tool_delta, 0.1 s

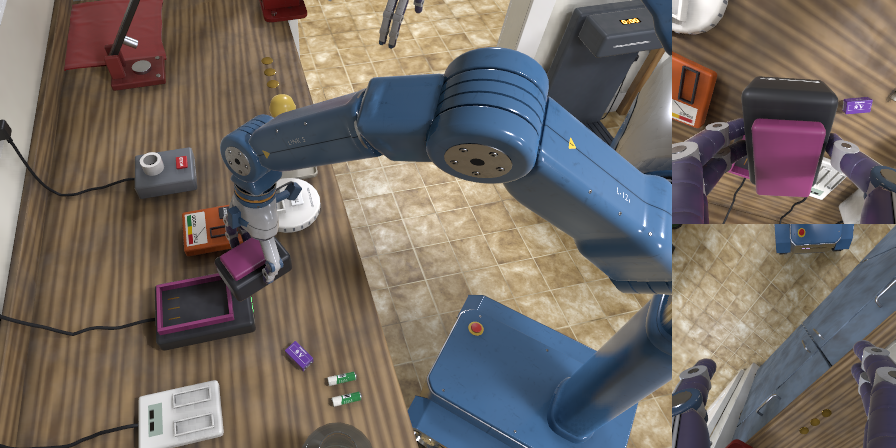R 153 646 1016, 0 100 0, -53 0 -85, 126, tips 0 -75 146, 12 74 147, -12 74 147. L -132 717 451, -13 99 -10, 60 0 -80, 68, tips 0 45 146, 12 -40 147, -12 -40 147. Camera 1760, 0 81 59, 100 -1 0

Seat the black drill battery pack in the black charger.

R500500500 L447481508504499523485t500475495i500521496m500521496
